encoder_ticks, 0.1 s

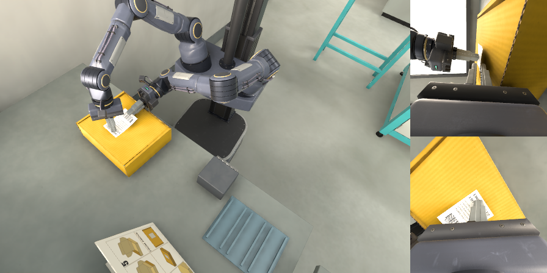R joints 3 51 12 60 -22 64 -39, 646 -168 104, 15 19 -97, 77 -63 0, 0. L joints -15 78 41 98 23 -85 -150, 551 -158 108, 97 -17 -18, -17 4 -98, 8. Torso joints 437. Base. Camera 960 334 927, -50 -19 -84, -51 85 11
2077,2624,2187,2730,1803,2772,1604,0,1877,2930,2510,3167,2313,1083,336,8,437,0,0,2048

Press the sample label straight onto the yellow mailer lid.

2079,2624,2187,2734,1803,2767,1604,0,1873,2915,2514,3215,2326,1046,349,13,436,0,0,2048
